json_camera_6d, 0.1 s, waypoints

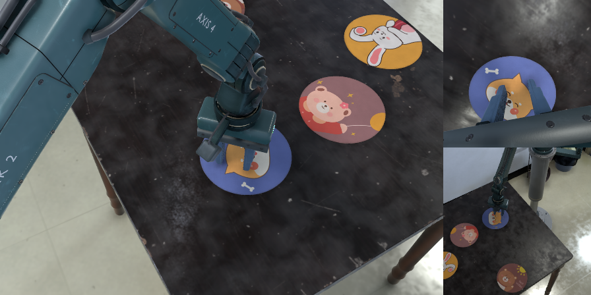R 21 19 823, -2 56 83, -96 -24 14, 36. Camera 1458, 1 -56 -83
{"arm": {"position": [0.021, 0.019, 0.823], "rotation": [-0.276, 0.792, -0.544, -0.961, -0.238, 0.141], "gripper": 0.036}}

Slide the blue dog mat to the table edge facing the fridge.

{"arm": {"position": [0.021, 0.019, 0.823], "rotation": [-0.276, 0.792, -0.544, -0.961, -0.238, 0.141], "gripper": 0.036}}
